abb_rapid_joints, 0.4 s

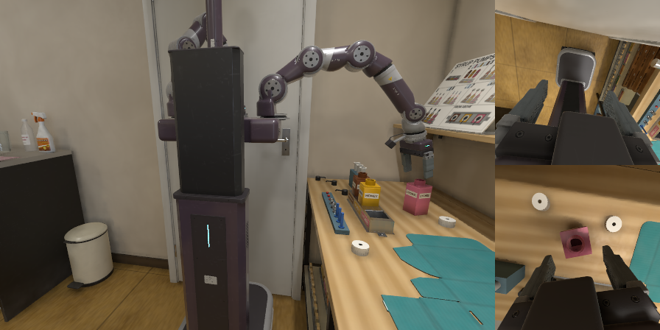R joints 91 55 20 67 11 25 -30, 74 -733 169, 8 -24 -97, -94 -34 0, 80. L joints -36 6 27 119 0 28 36, 293 19 300, 0 0 -100, 0 -100 0, 94. Torso joints 830. Base. Camera -862 -266 394, 96 19 -23, 19 -98 -1
T_ROB_R: MoveAbsJ [90.6,54.5,19.7,67.0,11.5,25.0,-30.1], vmax, fine, tool0;
T_ROB_R: g_MoveTo 79.8;
T_ROB_L: MoveAbsJ [-35.7,5.5,27.1,119.4,0.2,28.0,35.5], vmax, fine, tool0;
T_ROB_L: g_MoveTo 94.0;
Set_torso [830.0];
Set_base [0.0,0.0,0.0];

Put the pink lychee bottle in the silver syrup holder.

T_ROB_R: MoveAbsJ [90.4,61.7,18.7,61.1,12.9,25.1,-32.5], vmax, fine, tool0;
T_ROB_L: MoveAbsJ [-35.7,5.6,27.1,119.4,0.1,28.0,35.6], vmax, fine, tool0;
Set_base [0.1,0.0,0.0];
